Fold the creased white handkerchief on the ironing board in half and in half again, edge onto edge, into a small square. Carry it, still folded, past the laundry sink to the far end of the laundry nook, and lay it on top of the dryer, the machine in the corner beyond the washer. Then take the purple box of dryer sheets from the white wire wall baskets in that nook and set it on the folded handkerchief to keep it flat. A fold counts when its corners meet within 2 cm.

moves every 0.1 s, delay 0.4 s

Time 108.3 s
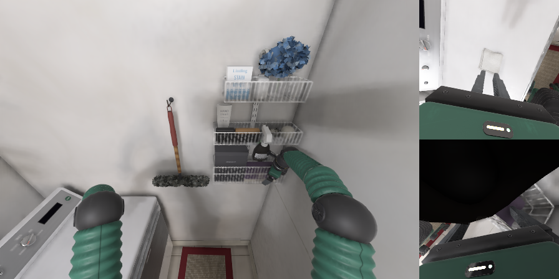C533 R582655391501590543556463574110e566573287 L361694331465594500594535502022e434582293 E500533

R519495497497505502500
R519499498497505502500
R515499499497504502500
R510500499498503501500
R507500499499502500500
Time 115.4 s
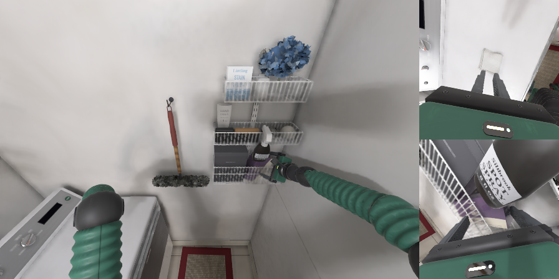C533 R573634391483554582533425557110e587566263 L361694330465594500594535502022e434582293 E500533

R514496457501507502500
R509503462498509503500
R504509474494511505500
R500512485491513508500
R497513490489514509500
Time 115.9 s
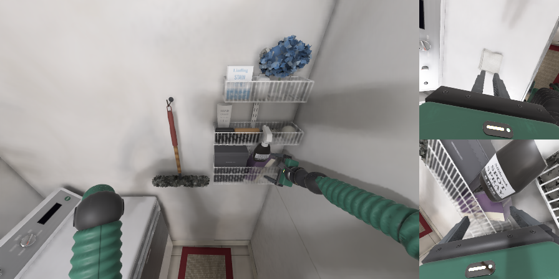C534 R576629381483551584531422554110e591564251 L361694330465594500594535502022e434582292 E500533

R495514489488514508500
R495513487489513508500
R495513485489513508500
R496513485489514509500
R496513485489514509500
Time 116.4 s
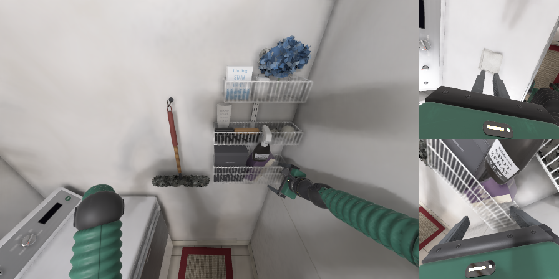C533 R579635370494560580550432554110e579557245 L361694330465594500594535502022e434582293 E500533

R497515485489514508500
R497515486488514508500
R497513488488514508500
R497511489489513508500
R497508492492512507500
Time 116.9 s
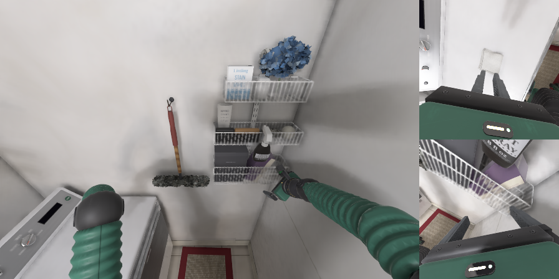C533 R576642364502574567572452551110e562553251 L361694330465594500594535502022e435582293 E500533

R498504496496511505500
R499495504505508501500
R500486511513504496500
R501478516518502493500
R502476517518502493500
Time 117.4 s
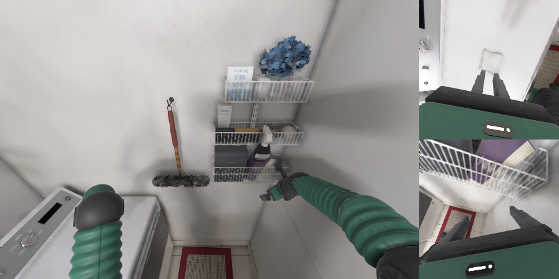C533 R574649358505586551588472539110e559554255 L361694330465594500594535502022e435582293 E500533

R501481514513502495500
R500489509509501496500
R502494506507500497500
R501494504506500498500
R502494504505501498500
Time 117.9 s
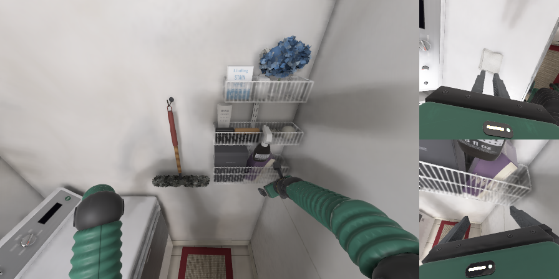C533 R574642365514573567589461524110e554553252 L361694330465594500594535502022e435582293 E500533

R501492504506501498500
R500490506509501502500
R499489509513501507500e490503507
R500491509514501511500e496503510
R499493509514500513500e499503512
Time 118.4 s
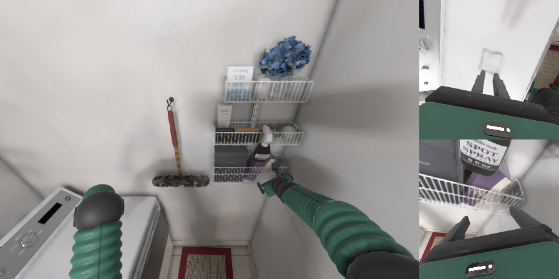C533 R574639369518563575587454518110e547553253 L361694330465594500594535502022e435582293 E500533

R500493509514500514500e500505515
R498494509514500515500
R498494508514499514500
R498494508514499514500
R498495508514500514500
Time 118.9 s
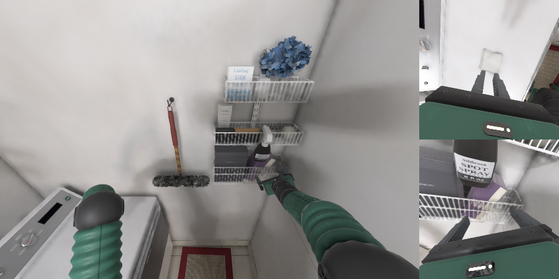C533 R573635374512548587593464508110e543554256 L361694330465594500594535502022e435582293 E500533

R498495507514500514500
R499495507514500514500
R500495507514500514500
R500495506512500512500
R500495504510500509500
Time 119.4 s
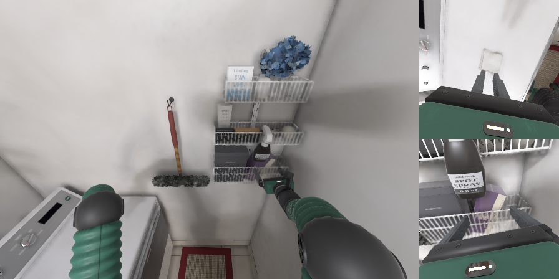C533 R571633379501528596599489502110e542558266 L361694330465594500594535502022e435582293 E500533

R500496502508500507500
R500497501506500505500
R501498500503500503500
hold
hold
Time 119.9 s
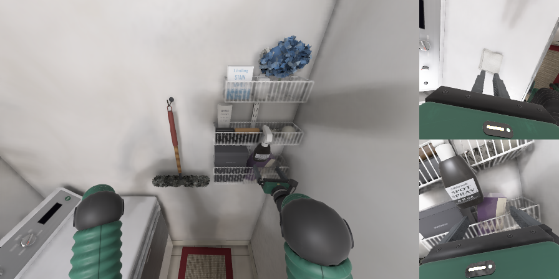C533 R571631382498507600599511502110e542564277 L361694330465594500594535502022e435582292 E500533

R502498504
R504498511501500500500
R507498519
R508498524501500499500
R506498526501500499500
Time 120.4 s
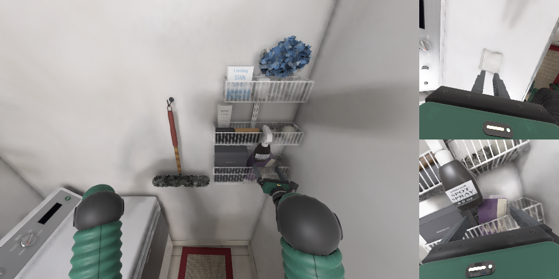C533 R570630383498501600599516502110e542566280 L361694330465594500594535502022e435582293 E500533

R502499525
R501499521
R501498516
R501498511
R501497508
